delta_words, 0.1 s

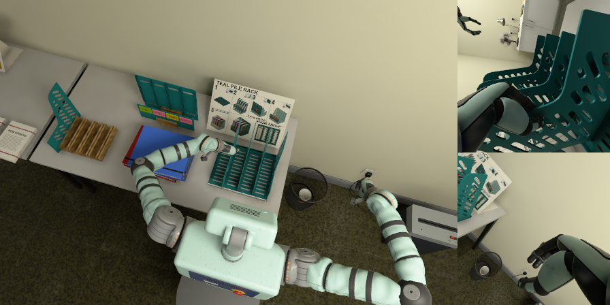R 568 1138 387, 0 100 0, 27 0 96, 27, tips 12 20 105, 18 59 105, 3 59 105. L 89 1353 665, 26 84 48, -94 10 33, 0, tips 12 -33 104, 17 -42 105, 4 -43 106. Base. Camera 1523, 5 90 43, 100 -5 0

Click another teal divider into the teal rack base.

R down 1 away 3 tipaway 0t500500500i500500500m500500501 L down 1 away 10 tipaway 1 tipright 1t503483493i499514494m500507497 B500500500
